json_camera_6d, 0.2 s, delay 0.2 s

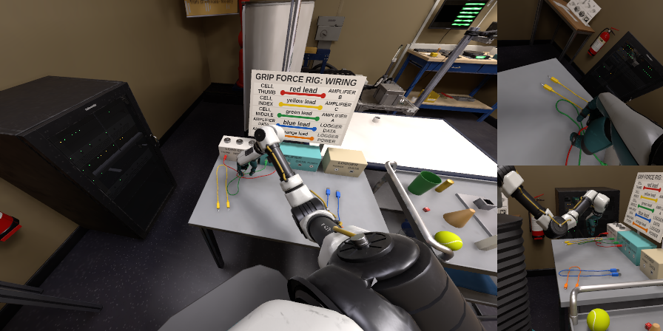R -10 37 752, 0 70 72, -100 5 -4, 13, tips 15 27 124, 15 66 126, 6 44 74, -10 40 66, -22 39 60. Base. Camera 650, 0 -70 -71
{"arm": {"position": [-0.010, 0.037, 0.752], "rotation": [0.066, 0.715, -0.696, -0.998, 0.048, -0.045], "gripper": 0.013, "thumb": [0.015, 0.027, 0.124], "index": [0.015, 0.066, 0.126], "middle": [0.006, 0.044, 0.074], "ring": [-0.010, 0.040, 0.066], "little": [-0.022, 0.039, 0.060]}, "base": [0.000, 0.000, 0.000]}

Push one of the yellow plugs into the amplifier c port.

{"arm": {"position": [-0.096, 0.071, 0.724], "rotation": [0.142, 0.393, -0.909, -0.988, 0.112, -0.106], "gripper": 0.013, "thumb": [0.015, 0.027, 0.124], "index": [0.015, 0.066, 0.126], "middle": [0.006, 0.043, 0.074], "ring": [-0.010, 0.040, 0.066], "little": [-0.022, 0.039, 0.060]}, "base": [0.000, 0.000, 0.000]}
